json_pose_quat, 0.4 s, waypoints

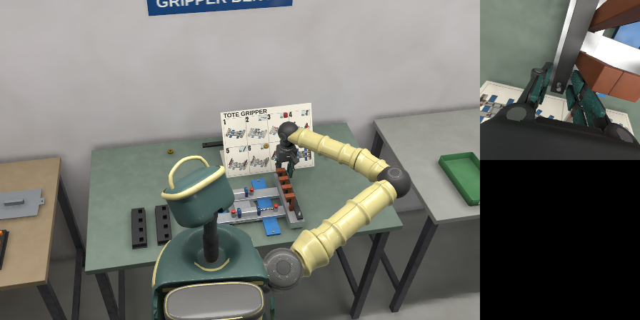R 693 -349 76, 0 -1 -100, -9 100 -1, 36. Base. Camera -804 13 1568, 73 -8 -68, -9 -100 2
{"arm": {"position": [0.693, -0.349, 0.076], "rotation": [0.001, -0.047, 0.999, -0.004], "gripper": 0.036}, "base": [0.000, 0.000, 0.000]}

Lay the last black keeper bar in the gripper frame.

{"arm": {"position": [0.693, -0.349, 0.080], "rotation": [-0.003, -0.047, 0.999, -0.005]}}
